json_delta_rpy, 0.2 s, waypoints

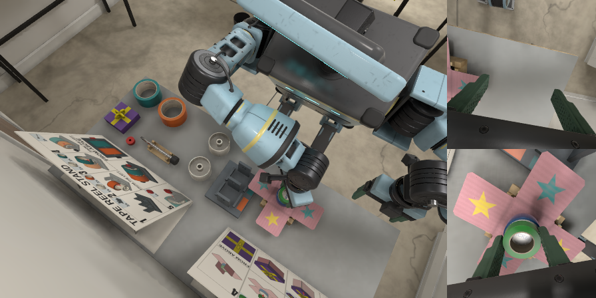R 416 81 891, 2 0 -100, -71 -70 -2, 51. L 336 283 952, 0 0 -100, 2 100 0, 94. Base. Camera 682 40 1644, -34 -24 -91, -56 83 -1

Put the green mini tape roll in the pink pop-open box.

{"right": {"position": {"x": -0.5, "y": 0.1, "z": -7.0}, "rotation": {"roll": -0.3, "pitch": -2.5, "yaw": 0.0}, "grip": 0.38}, "left": {"position": {"x": 0.1, "y": 0.0, "z": -0.1}, "rotation": {"roll": 0.0, "pitch": -0.1, "yaw": 0.0}}, "base": {"forward": -0.1, "left": -0.2, "turn_left": 0.0}}
